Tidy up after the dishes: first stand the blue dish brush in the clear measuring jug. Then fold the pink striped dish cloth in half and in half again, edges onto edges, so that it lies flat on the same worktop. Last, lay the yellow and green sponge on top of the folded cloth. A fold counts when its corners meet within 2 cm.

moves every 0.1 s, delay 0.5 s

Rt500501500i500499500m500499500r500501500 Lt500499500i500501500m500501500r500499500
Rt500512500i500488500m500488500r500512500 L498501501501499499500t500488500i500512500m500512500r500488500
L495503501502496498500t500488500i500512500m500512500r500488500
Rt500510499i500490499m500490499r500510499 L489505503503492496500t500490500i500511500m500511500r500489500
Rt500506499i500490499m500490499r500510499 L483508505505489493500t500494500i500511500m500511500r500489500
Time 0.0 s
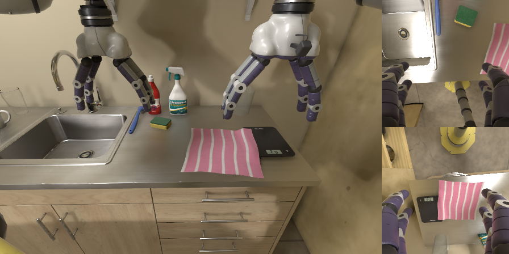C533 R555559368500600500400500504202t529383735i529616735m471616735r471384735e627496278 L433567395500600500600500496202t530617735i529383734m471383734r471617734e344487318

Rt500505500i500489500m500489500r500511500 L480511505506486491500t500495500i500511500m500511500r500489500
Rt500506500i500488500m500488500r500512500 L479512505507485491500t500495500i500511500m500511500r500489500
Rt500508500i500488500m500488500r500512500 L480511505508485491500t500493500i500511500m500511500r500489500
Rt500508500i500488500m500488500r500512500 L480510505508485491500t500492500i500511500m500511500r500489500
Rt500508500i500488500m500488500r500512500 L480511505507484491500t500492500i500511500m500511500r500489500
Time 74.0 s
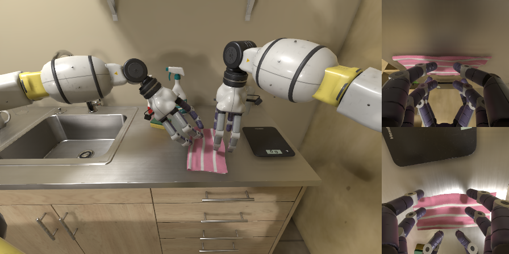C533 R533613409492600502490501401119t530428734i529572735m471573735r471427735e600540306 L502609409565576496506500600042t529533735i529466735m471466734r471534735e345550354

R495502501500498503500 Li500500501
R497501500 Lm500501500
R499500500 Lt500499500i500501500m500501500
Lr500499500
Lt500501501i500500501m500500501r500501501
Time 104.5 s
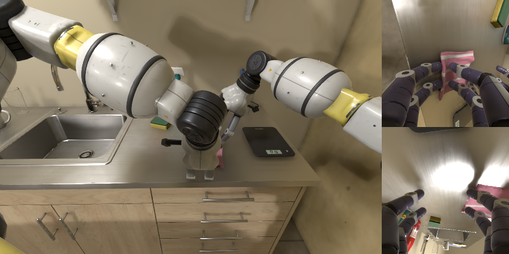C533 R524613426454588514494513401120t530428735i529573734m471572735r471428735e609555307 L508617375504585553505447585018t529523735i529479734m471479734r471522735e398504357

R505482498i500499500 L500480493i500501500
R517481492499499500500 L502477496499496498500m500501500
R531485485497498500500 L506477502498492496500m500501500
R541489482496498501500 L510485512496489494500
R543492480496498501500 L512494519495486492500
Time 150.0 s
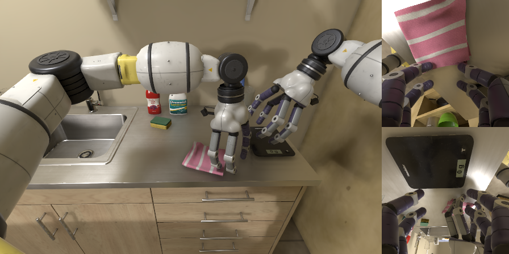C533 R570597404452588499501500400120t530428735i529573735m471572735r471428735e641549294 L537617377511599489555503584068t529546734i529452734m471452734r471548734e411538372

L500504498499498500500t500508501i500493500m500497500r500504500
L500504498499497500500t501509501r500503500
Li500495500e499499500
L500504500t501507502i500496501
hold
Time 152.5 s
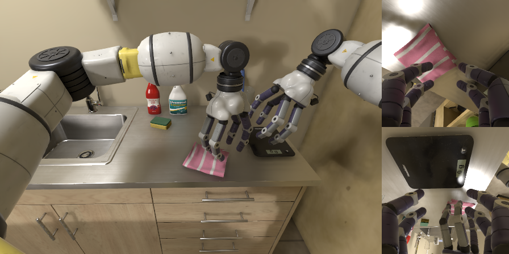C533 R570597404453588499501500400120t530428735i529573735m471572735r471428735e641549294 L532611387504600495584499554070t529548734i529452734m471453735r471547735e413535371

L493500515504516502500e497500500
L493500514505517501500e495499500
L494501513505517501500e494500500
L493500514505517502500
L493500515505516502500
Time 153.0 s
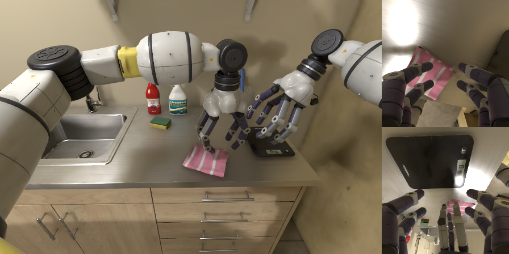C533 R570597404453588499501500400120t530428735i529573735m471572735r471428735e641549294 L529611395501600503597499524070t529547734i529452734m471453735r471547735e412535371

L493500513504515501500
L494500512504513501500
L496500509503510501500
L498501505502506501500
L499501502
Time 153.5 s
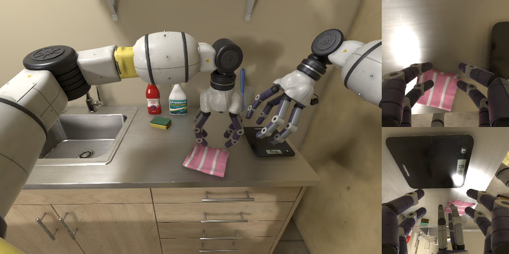C533 R570597404453588500501500400120t530428735i529573735m471572735r471428735e641549293 L525611404500599511600501491070t529547734i529452734m471453735r471547735e410535371

hold
L500500500
hold
Lt500494500i500505500m500506500r500494500
R503498500 L501500499500501500500t500488500i500511500m500512500r500488500
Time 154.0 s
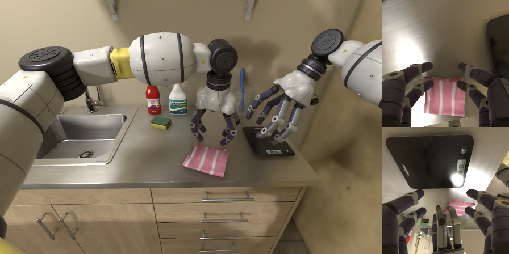C533 R570597404452588499501500400120t530428735i529573735m471572735r471428735e641549294 L522611409501599515596504472070t529547734i529452734m471453735r471547735e407535371

R507497500 L503500499500502499500t500488500i500511500m500512500r500488500
R513494500 L505500498500504499500t500488500i500511500m500513500r500488500
R517492500 L506500497500507500500t500488500i500511500m500513500r500488500
R515492500 L509500495499509500500t500488500i500511500m500513500r500488500
R509495500 L511500494499510499500t500495500i500512500m500506500r500489500
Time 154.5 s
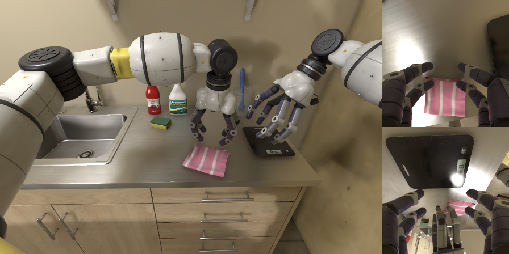C533 R570597404453588499501500400120t530428735i529573735m471572735r471428735e641549294 L522611409500599516596504473063t529544734i529455734m471456735r471544735e407535371

R504498500 L512501495500511499500t500495500i500505500m500506500r500494500
L512501495500512499500i500505500r500496500
L512501494500513499500t500499500m500503499r500497499
L512501494499513499500t500496498i500507498m500507497r500492497
L513501494499512499500t500499500i500502500m500501500r500500499
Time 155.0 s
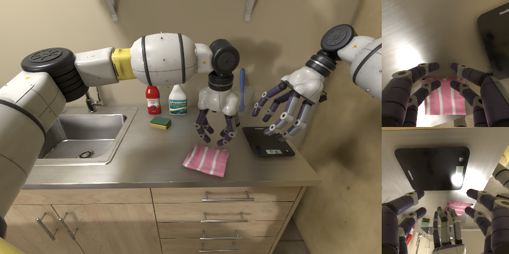C533 R577593404452588500501500400120t530428735i529573735m471572735r471428735e642548293 L526611407503599515592503461025t529523734i529473734m471476735r471525735e408536371

L513501494500512499500m500499501r500502501
L513501494500512499500
L512502494500511499500
L508503497500507499500
L503503499500503500500
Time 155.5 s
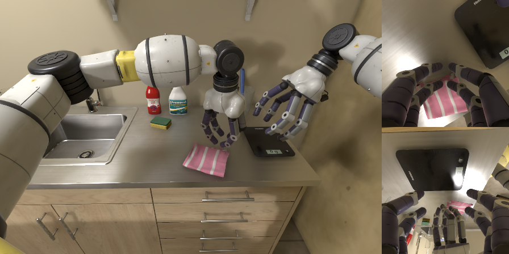C533 R578593404452588499501500400120t530428735i529573735m471572735r471428735e642547292 L533611404507599513581502441011t529518733i529482734m471483733r471516733e411538372

L500503500
L500503500
hold
L500501500
hold
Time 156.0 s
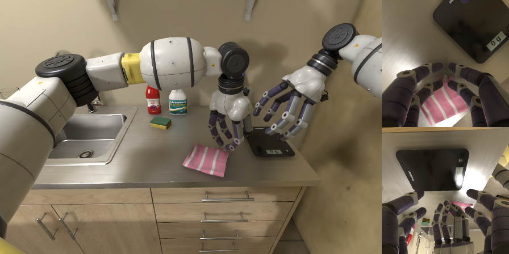C533 R578593404453588499501500400120t530428735i529573735m471572735r471428735e642547293 L539612401510599511569501427013t529519734i529481734m471481735r471519735e414540372

hold
hold
L500505500
L501509499500501500500
L501511500
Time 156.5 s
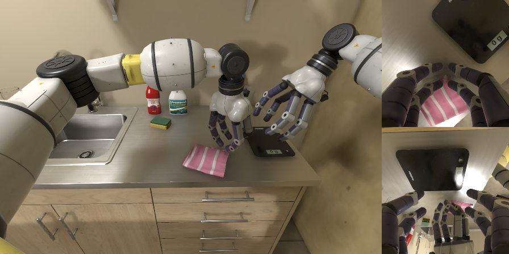C533 R578593404453588499501500400120t530428735i529573735m471572735r471428735e642547293 L539613401510599511569501427013t529519734i529481734m471481735r471519735e414541372

L500508500
L500505500
L500503500m500499500
L500504500
hold
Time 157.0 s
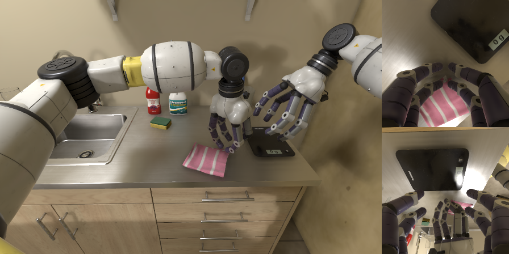C533 R578593404453588499501500400120t530428735i529573735m471572735r471428735e642547292 L539616401510599511568501427013t529519734i529481734m471481735r471519735e414542372

hold
L500503500501500500500r500501500
L500503499502500501500
L501503498t500497499i500504499m500503499r500496499e502495499
L502503498t500496500i500504500m500504500r500497501
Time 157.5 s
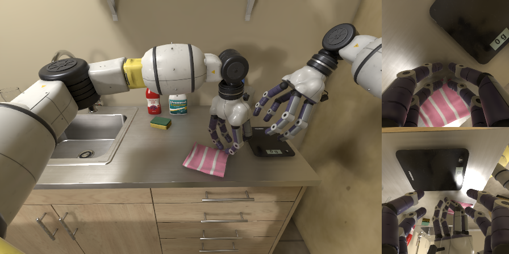C533 R578593404453588499501500400120t530428735i529573735m471572735r471428735e642547293 L539617401510599511568501427013t529519734i529481734m471481734r471519734e414543373

L502502498t500496500i500504500
L502502498501500500500t500497501i500504501m500503501r500498501
Lt500496501i500504501m500504501r500497501
Lt500495500i500505500m500504500r500497501
Lt500494500i500506500m500505500r500496501
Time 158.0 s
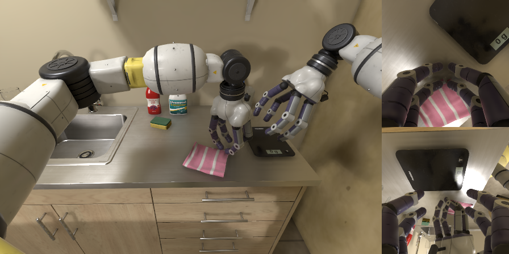C533 R578593404452588499501500400120t530428735i529573735m471572735r471428735e642547293 L539618401509599512568503427009t529518734i529483734m471482734r471517733e415542373

Lt500494500i500506500m500505500r500495501
Lt500494499i500507499m500505500r500495500
L500504500t500496498i500505498m500503499r500498499
Lt500493497i500510496m500508497r500493497
Lt500490496i500514494m500512495r500489495
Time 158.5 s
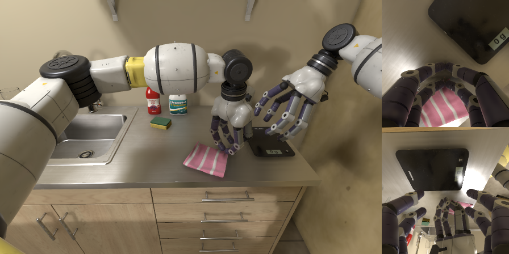C533 R578593404453588499501500400120t530428735i529573735m471572735r471428735e642547293 L540617400509599513568503427000t529511735i529488735m471487735r471512734e416541372

Lt500488495i500516493m500514494r500486494
hold
Lr500487495
Li500516493
hold
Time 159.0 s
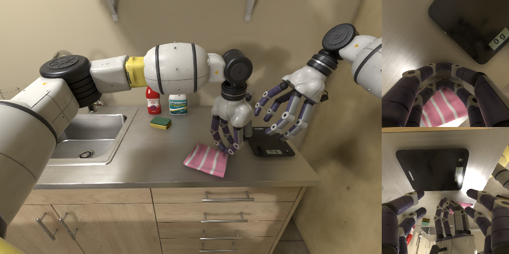C533 R578593404453588499501500400120t530428735i529573735m471572735r471428735e642547293 L540617400509599513568503427000t529510736i529489736m471488735r471511735e416541372

hold
hold
hold
hold
hold
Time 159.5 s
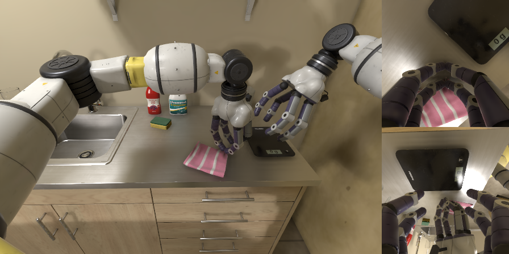C533 R578593404453588499501500400120t530428735i529573735m471572735r471428735e642547293 L540617400509599513568503427000t529509736i529489736m471488735r471510735e416541372

hold
hold
hold
hold
hold
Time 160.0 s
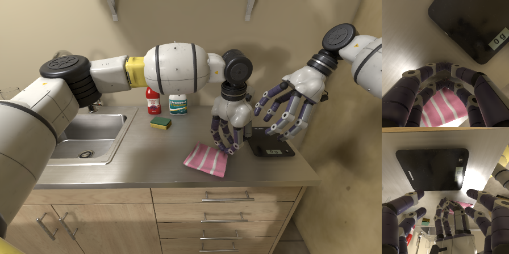C533 R578593404453588499501500400120t530428735i529573735m471572735r471428735e642547293 L540617400509599513568503427000t529509736i529489736m471488735r471510735e416541372

hold
hold
hold
hold
hold
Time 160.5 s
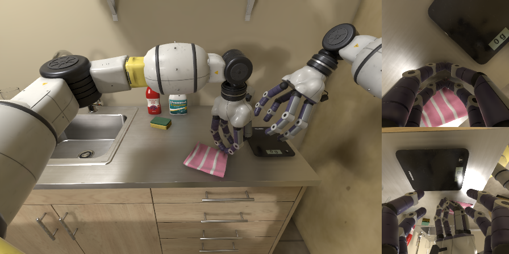C533 R578593404453588499501500400120t530428735i529573735m471572735r471428735e642547293 L540617400509599513568503427000t529509736i529489736m471488735r471510735e416541372

hold
hold
hold
L500501500t500490496i500514494m500511496r500489496
L500498500i500516493m500513495r500487495
